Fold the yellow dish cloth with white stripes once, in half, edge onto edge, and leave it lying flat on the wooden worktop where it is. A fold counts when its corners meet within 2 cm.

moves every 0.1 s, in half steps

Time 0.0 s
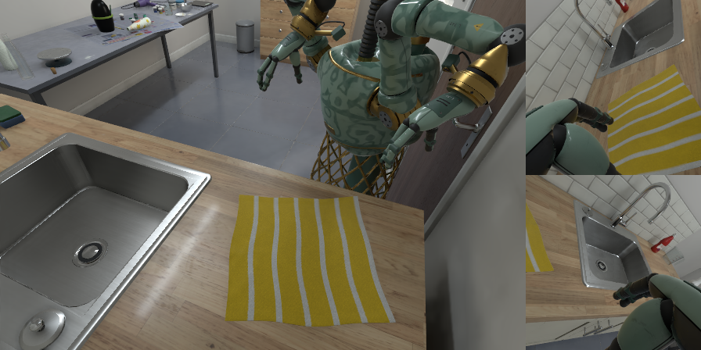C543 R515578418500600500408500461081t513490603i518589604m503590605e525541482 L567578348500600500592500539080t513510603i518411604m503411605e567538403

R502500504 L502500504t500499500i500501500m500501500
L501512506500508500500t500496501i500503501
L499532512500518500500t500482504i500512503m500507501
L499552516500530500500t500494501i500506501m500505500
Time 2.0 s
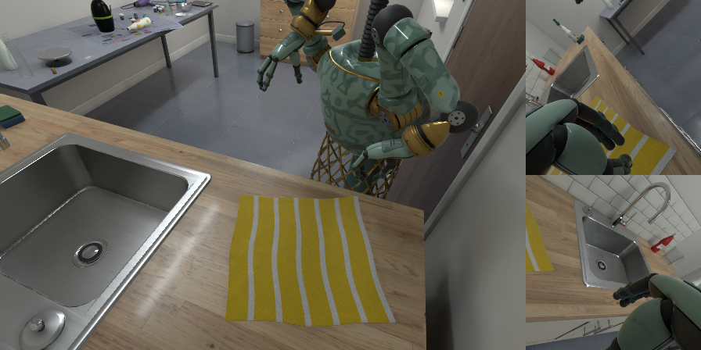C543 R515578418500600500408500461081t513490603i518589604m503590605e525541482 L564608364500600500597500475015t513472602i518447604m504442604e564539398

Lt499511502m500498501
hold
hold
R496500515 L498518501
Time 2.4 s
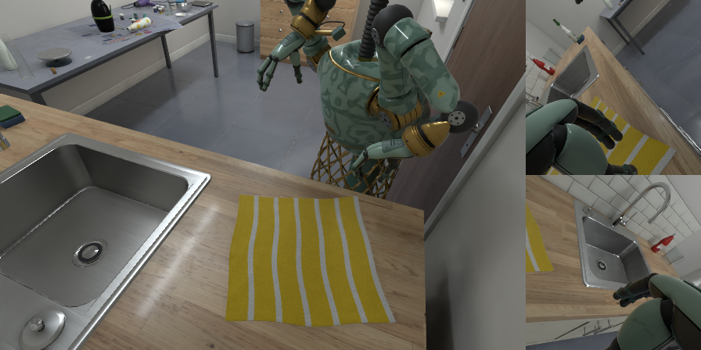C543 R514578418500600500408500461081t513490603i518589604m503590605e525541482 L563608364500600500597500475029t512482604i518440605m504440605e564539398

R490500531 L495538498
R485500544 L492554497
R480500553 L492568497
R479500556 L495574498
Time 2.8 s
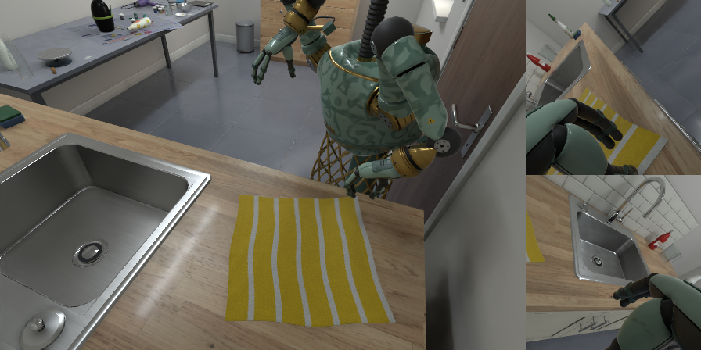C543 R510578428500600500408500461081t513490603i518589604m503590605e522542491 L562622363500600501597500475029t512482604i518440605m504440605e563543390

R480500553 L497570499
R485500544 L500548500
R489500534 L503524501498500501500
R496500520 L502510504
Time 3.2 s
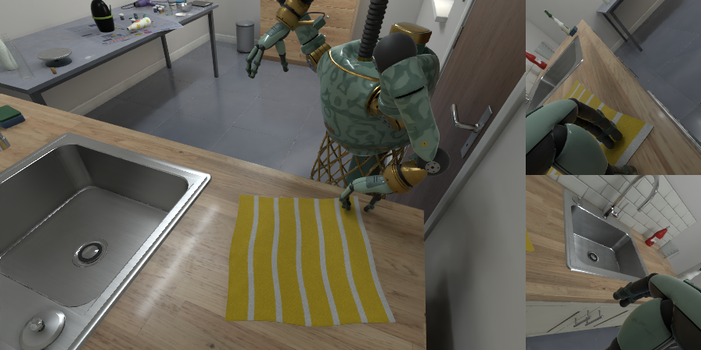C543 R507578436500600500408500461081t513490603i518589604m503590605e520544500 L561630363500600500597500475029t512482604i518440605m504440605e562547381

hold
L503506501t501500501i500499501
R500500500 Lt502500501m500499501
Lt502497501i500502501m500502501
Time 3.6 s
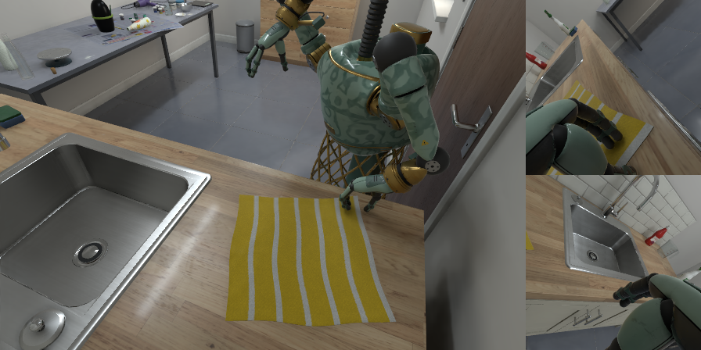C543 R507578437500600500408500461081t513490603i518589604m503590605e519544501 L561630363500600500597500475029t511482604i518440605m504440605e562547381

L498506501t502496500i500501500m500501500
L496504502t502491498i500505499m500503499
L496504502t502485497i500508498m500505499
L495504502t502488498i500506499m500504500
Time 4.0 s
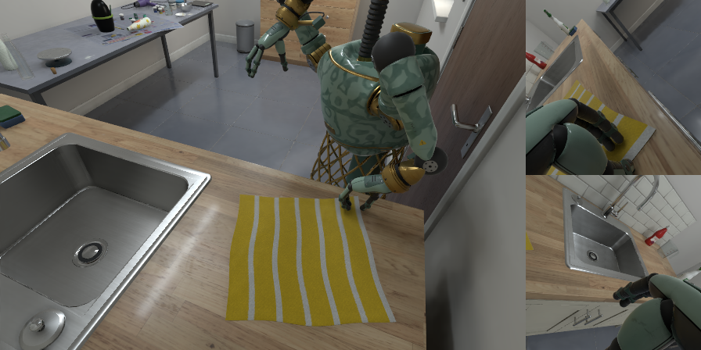C543 R507578436500600500408500461081t513490603i518589604m503590605e519544501 L560631363500600500597500475015t513473603i518446604m504444604e562547382

L495502502t501491498i500505499m500503500
L495502504t500493498i500505499m500503500
L495502504t500494498i500504499m500502500
L495500504t500495499m500502500
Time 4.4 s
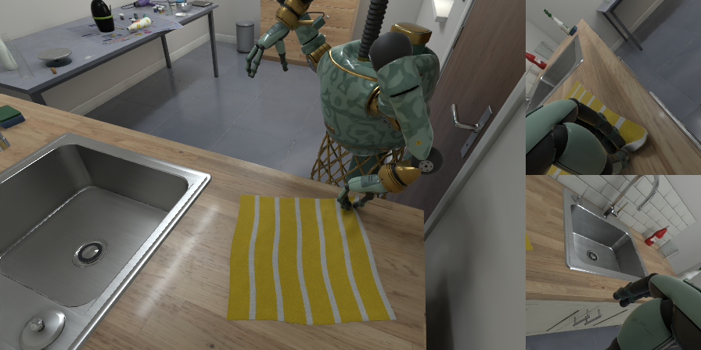C543 R507578436500600500408500461081t513490603i518589604m503590605e520544501 L559631363500600500597500475002t514465601i518452603m504449603e561547383

L495500504i500503500m500501500
L495500504t500497499m500501500
L497500503i500503500m500502500
Lt500496499i500503499
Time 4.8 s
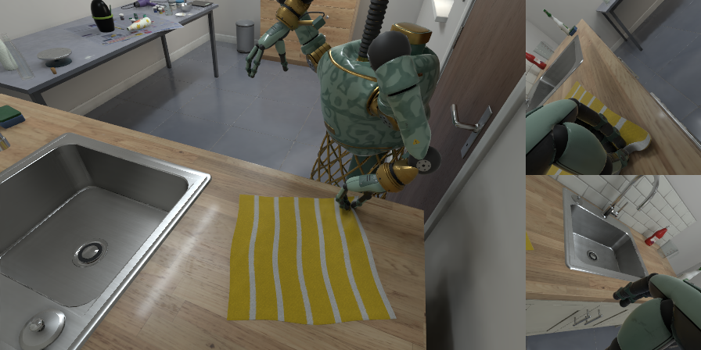C543 R507578436500600500408500461081t513490603i518589604m503590605e520544501 L558631364500600500597500475001t513465602i518453603m504451603e560547383

hold
Lt501495499i500503499m500501500
L501500502m500501500
L501498502t501495498i499504499
L500484504503500497500t501494498m500501500
L498468505506498495500m500501500
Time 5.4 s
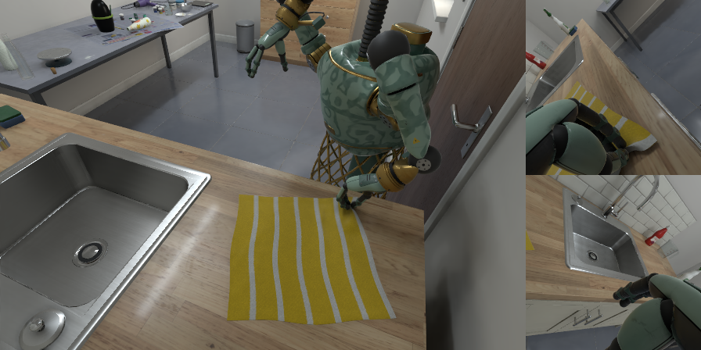C543 R507578436500600500408500461081t513490603i518589604m503590605e520544501 L558629364501600501597499475000t513464602i517453604m504452603e560546385

L493454503509496491500
L490448502508494490500t501494498i500505498m500502500
L493468503506496493500
L499490503i500506498
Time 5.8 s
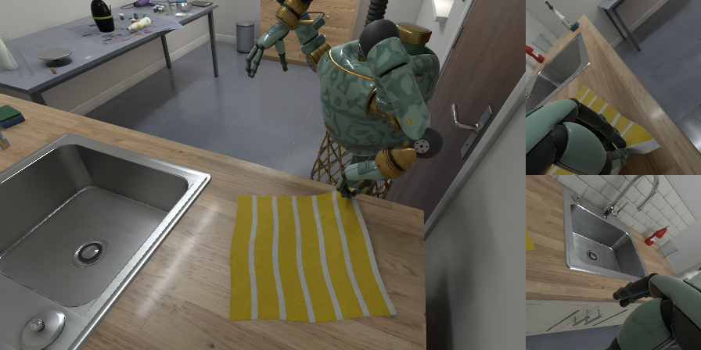C543 R507578436500600500408500461081t513490603i518589604m503590605e520544501 L556620364507599507597494478000t513464602i517452604m504454604e558544392

hold
hold
hold
hold
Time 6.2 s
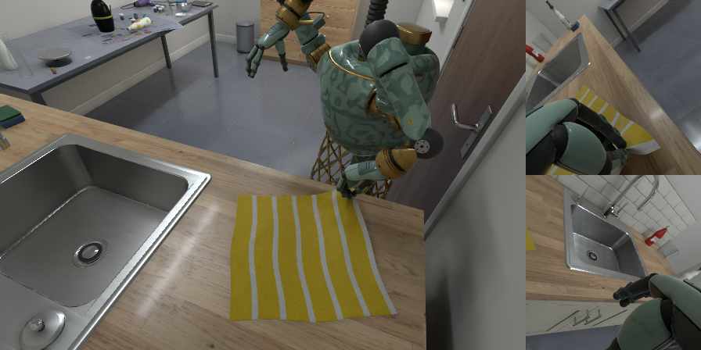C543 R507578436500600500408500461081t513490603i518589604m503590605e520544501 L556620364507599508597495478000t513464602i517453604m504454604e558544392

hold
L490480502505496496500
L476458500507492490500
L459444501509490485500
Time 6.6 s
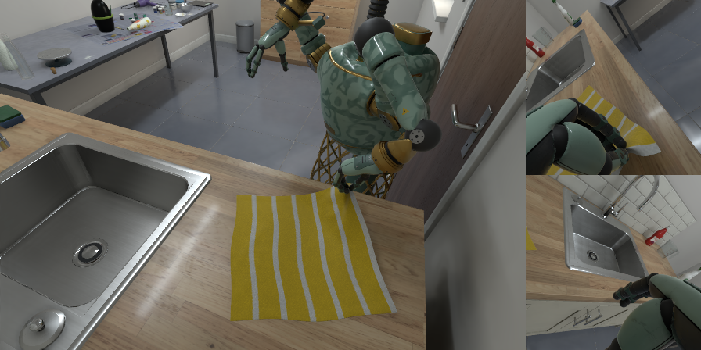C543 R507578436500600500408500461081t513490603i518589604m503590605e520544501 L552614364512599511598490482000t513464602i517453604m504454604e557544396

L442440502509486481500
L427446503506482480500
L418460502502482481500e475516527
L411476503498482486500e488510517
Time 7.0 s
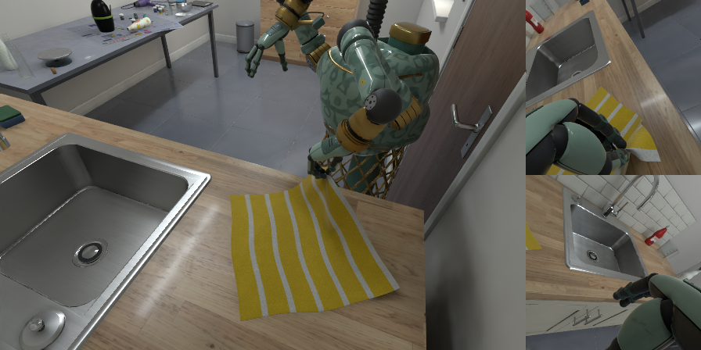C543 R506578436500600500408500461081t513490603i518589604m503590605e520544501 L535603364526595517597475493000t513464602i517453604m504454604e551547404

L409492502493480490500e493506510
L410510501490480493500e492508501
L415526501488480499500e489510496
L422542502489480505500e488512492
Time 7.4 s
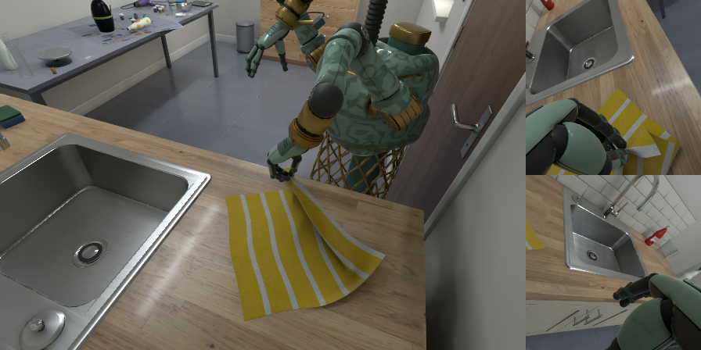C543 R507578436500600500408500461081t513490603i518589604m503590605e520544501 L516607364529595515595470510000t513464602i517453604m504454604e549549405

L431556503489482509500e489512490
L448560502488486512500e492510488
L465556500491488513500t501494498e496506486
L481546502494492511500e499502483
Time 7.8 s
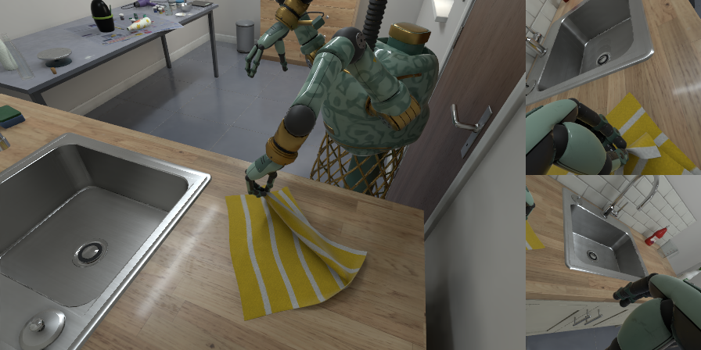C543 R506578436500600500408500461081t513490603i518589604m503590605e520544501 L505619364520597511595478521000t513464602i517453604m504454604e547551403

L492534501494496507500e501500482
L498518501495498504500e501500488
Lt501494498m500501500
hold
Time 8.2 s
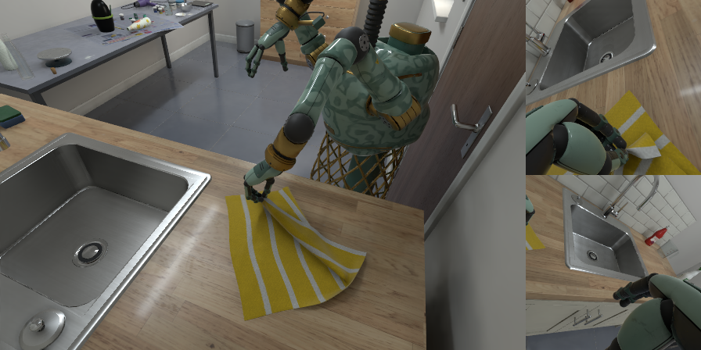C543 R507578436500600500408500461081t513490603i518589604m503590605e520543501 L504623364518598509595481523000t513464602i517453604m504454604e548550401

Li500506498
Lt501494498
Li500505499m500501500
Lt500504503i500499502m500502502
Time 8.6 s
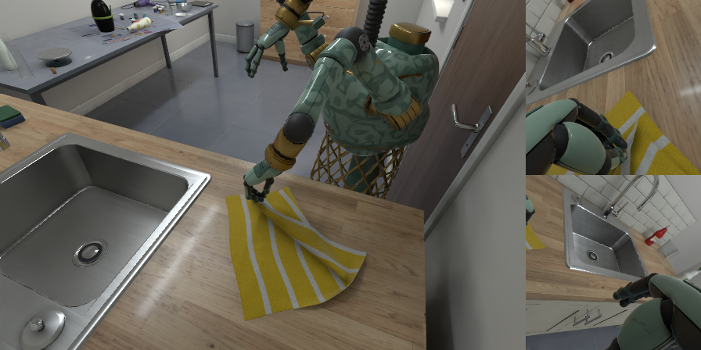C543 R507578436500600500408500461081t513490603i518589604m503590605e520544501 L504623364518598509595481523000t513462602i518454604m504455604e548550401

L499502503t500503503i500501502
L486506504499498503500t500501502i500502501m500503501
L476512506498498505500t501500500i500504500m500501499
L477516508498498505500t501494498i500505498m500504498
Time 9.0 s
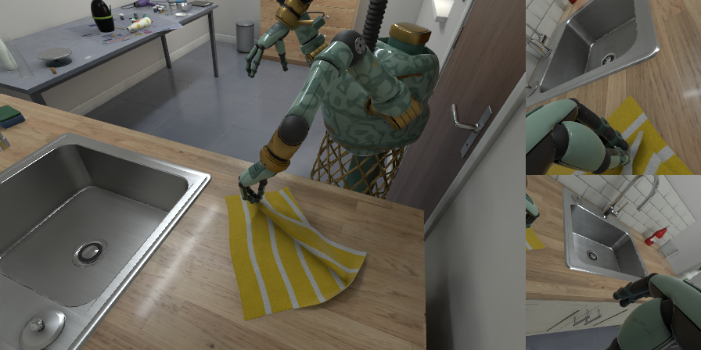C543 R507578436500600500408500461081t513490603i518589604m503590605e520543501 L500625364516598508595483524000t513465605i518455606m504457605e547552401

L487510506t501488496i499508497m500505498
Lt501489496
Lt502487495i499508496m500504498
Li499509496m500504498
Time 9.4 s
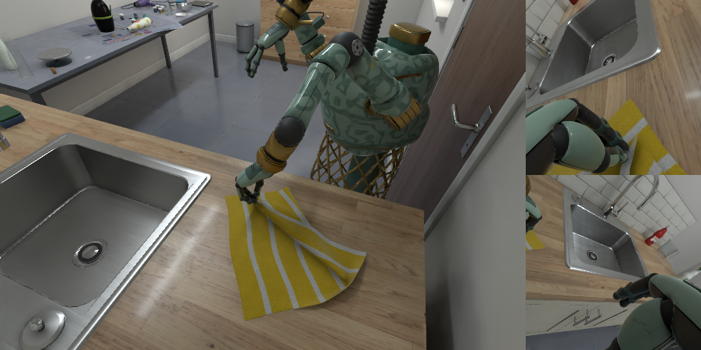C543 R507578436500600500408500461081t513490603i518589604m503590605e520543501 L499626365515599508595484525000t512462604i518457605m503459605e546553402

R502502499 Lt502488495
R493510485503494503500 L503492501t501492497i499506498m500501499
R484518470505486506500 L503486501t501500499i500500499m500497500
R477528453509478509500 L503490501501498502500t501510501i500493500m500490501e504496494
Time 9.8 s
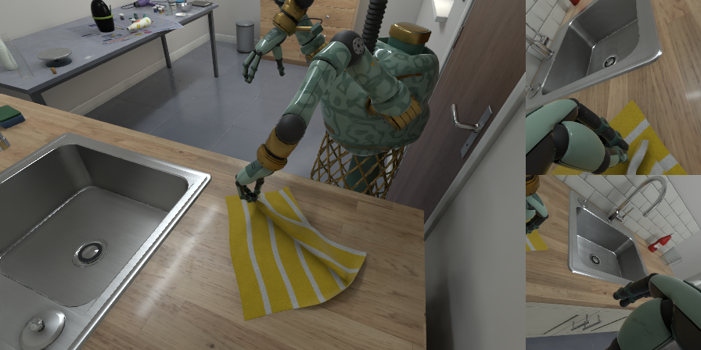C543 R504581432497600503411499454081t513490603i518589604m503590605e518544498 L499624365515599508595484525000t512463604i518455605m503457605e546552402

R473536440511472510500 L503496503502496504500t501506501i500497500m500495501
R473540435509470511500 L507498501502492505500t500513501i500490501m500488501
R474540437510472513500 L507500501503490507500t500505500i500497500m500497500
R475540439510472513500 L508498503503490507500t500511500i500489500m500489500
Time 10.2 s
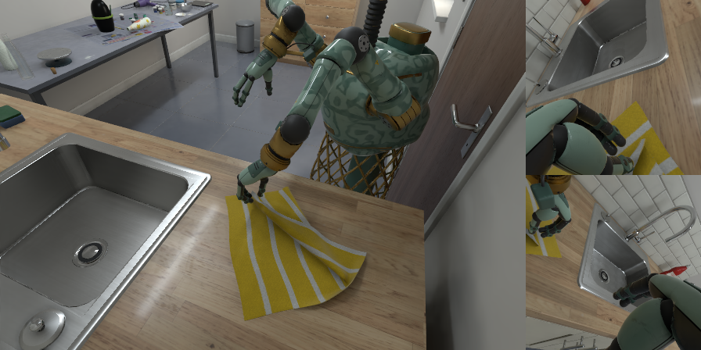C543 R497590417487599511424497436081t513490603i518589604m503590605e515547486 L499624365510599511594488531012t512473605i518448605m503448606e548550401

R476542438509470511500 L509498505503492507500t500502500i500498500m500499500
R476544438509470511500 L507498506503492507500t500509500i500491500m500491500
R479546439508470514500 L506498504503490507500t500503500i500498500m500498500
R480550441508470514500 L506498504503490507500t500510500i500491500m500490500
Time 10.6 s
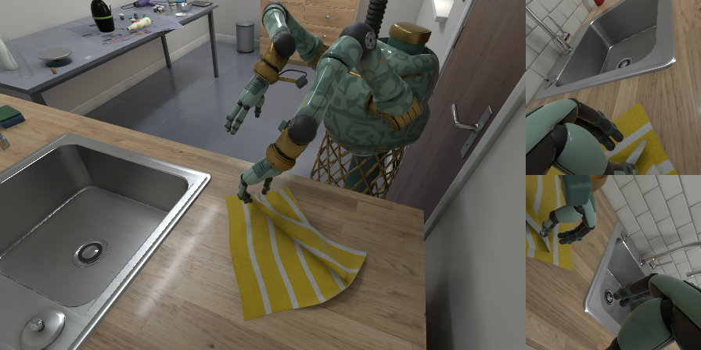C543 R491600403476596515440498420081t513490603i518589604m503590605e512554473 L500623365503599514592492537026t512480605i518441606m503441606e551548401

R482550440510470513500 L506498504503490507500i500493500
R483552444510470513500 L506498504504492505500
R485556448509470511500 L506498504504494505500
R487560451509470511500 L504498505502494504500
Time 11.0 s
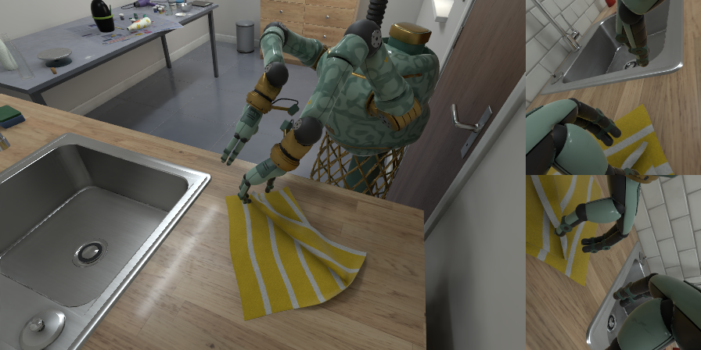C543 R487612390464592517460501408081t513490603i518589604m503590605e512564461 L501623365498599517590495543039t512487605i518435606m503434606e553546400

R489562457509470511500 L504500505499496503500
R492560468508474512500
R497554479507478510500 L502500504501500502500
R500542489505484506500
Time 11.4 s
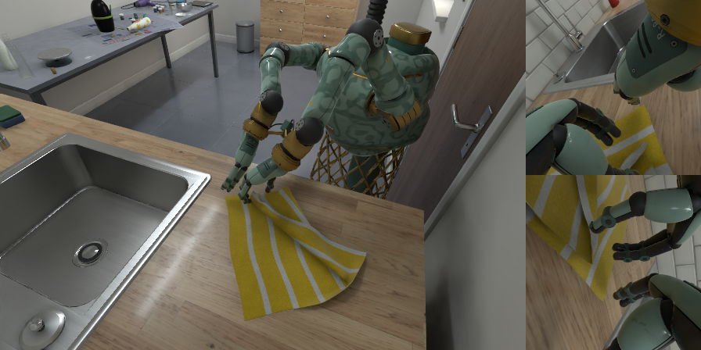C543 R485625383454588516477506403081t513490603i518589604m503590605e514574454 L501623365496599517590496544040t512487605i518434606m503434606e553546399

R502532499502488505500
R502522504
R502516505
R502510505
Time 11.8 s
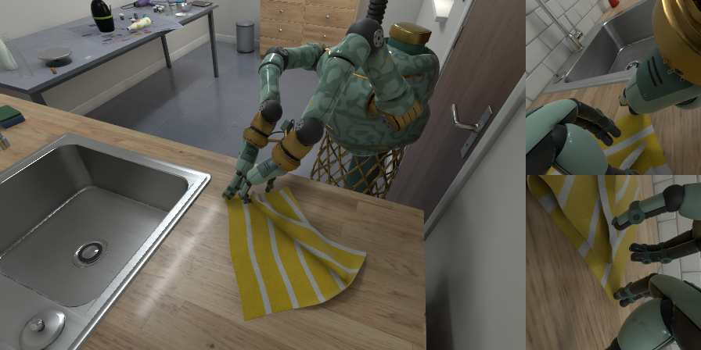C543 R485629382452586514481506402081t513490603i517589604m503590605e513577453 L501623365496599517590496544040t512487605i518434606m503434606e553546399

hold
hold
hold
hold
hold
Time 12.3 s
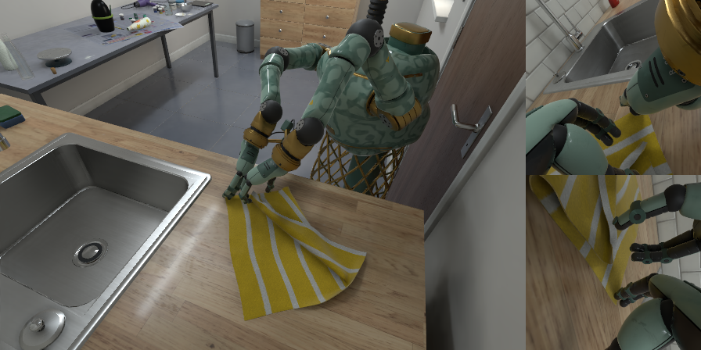C543 R485629382452586514481505402081t513490603i517590604m503590605e513577453 L501623365496599517590496544040t512487605i518434606m503434606e553546399

Ri502499500 L505512502
R502504504 L508524503t500498500i500501500m501501500
L505528502i500502500m501502500
R502504505i502499501 L502524504
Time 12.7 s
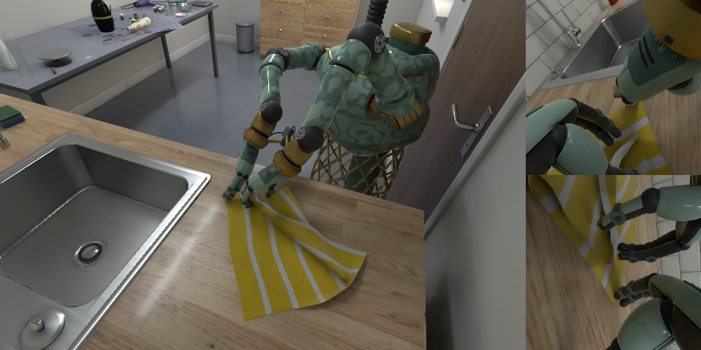C543 R485630382452586514481505402081t513490603i517589604m503590605e513578453 L502628365496599517590496544037t513485605i518436606m504435606e553547396

L502514504
hold
hold
Lt500497500i500504500m500504500
Lt500495499m500502499
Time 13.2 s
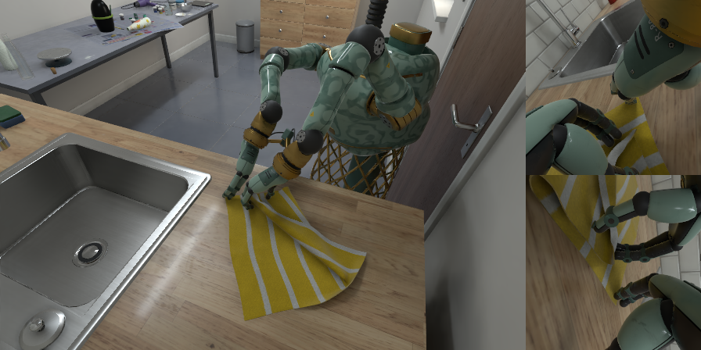C543 R485630382452587514481505402081t513490603i517589604m503590605e513577453 L502629365496599517590496544033t513484605i518438606m504438606e553547395

Ri503499501 Lt500497500m500503500
Lt500495499i500503499m500502499
Lt500498500i500504500m500503500
Li500503500m500501500
Lt500495499i500505499m500502499
Lt500500501i500501500m499500500
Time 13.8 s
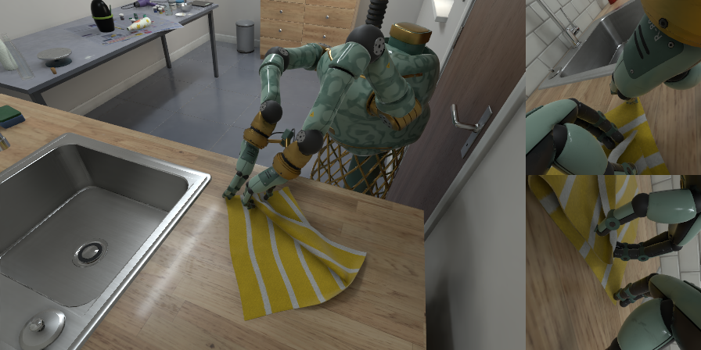C543 R485630382452587513481505402081t513490603i517588604m503590605e513577453 L502629365496599517590496544024t513479604i518444605m504441605e553547395

Ri503500500 Lt500495499i500503499m500502499
Lt500501501i500498501m500502501
Lt500497499i500502500m500501500
Lt500499501m500502501
Lt500499500i500501500m500501500
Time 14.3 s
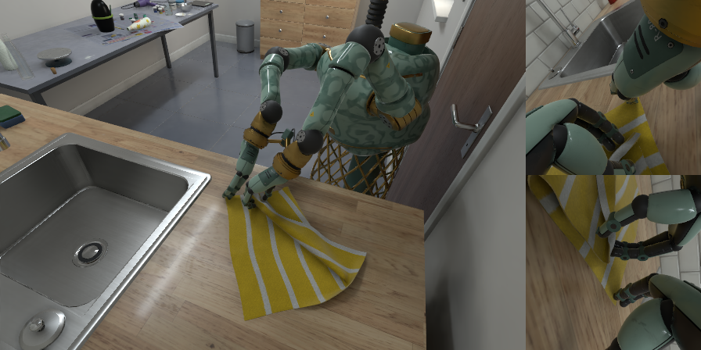C543 R485630382452587513481505402081t513490603i517588605m503590605e513577453 L502629365496599517590496544019t513476604i518446605m504443605e553547395

Ri504501500 Lt500494499i500504499m500502499
Lt500499500i500501500m500501500
Lt500495498i500503499m500502499
Lt500501501i500499501m500502501
Ri503500500 Lt500498500i500501500m500501500
Lt500494499i500504499m500501500
Lt501488496i500508497m500503498
